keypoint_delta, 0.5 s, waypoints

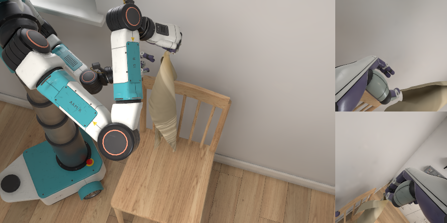R 37 884 715, 13 98 14, 99 -14 9, 0, tips 16 41 122, 23 49 119, 7 49 123, -8 29 64, -17 31 57. L -36 1074 787, 94 -20 -27, -28 -6 -96, 40, tips 15 -20 122, 23 -74 123, 6 -75 123, -9 -31 78, -18 -32 70. Camera 2142, 3 88 48, 100 -3 0

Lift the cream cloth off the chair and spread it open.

R497505509486501501486503502t501517491i498494498m498490494r500500499l500500501 L503496497497505495499503485t500500500i500501500r500500500l500500501
